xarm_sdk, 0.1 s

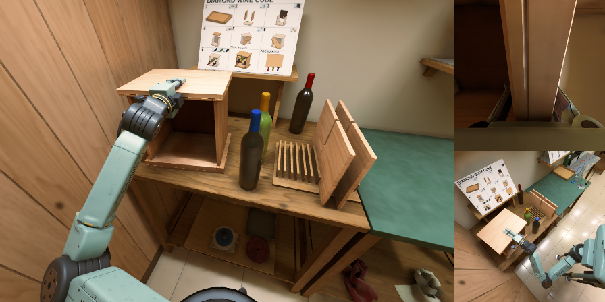R 848 85 315, 97 -23 2, -2 0 100, 22. Base. Camera 242 -10 508, 78 -9 -63, -11 -99 0
arm.set_servo_cartesian([848.0, 84.7, 314.8, 89.0, 0.0, 76.8])
arm.set_gripper_position(154)
base.move(0.0, 0.0, 0.0)

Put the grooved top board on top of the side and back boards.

arm.set_servo_cartesian([849.0, 84.6, 313.8, 90.0, 0.1, 76.8])
arm.set_gripper_position(254)
base.move(0.2, 0.1, 0.0)
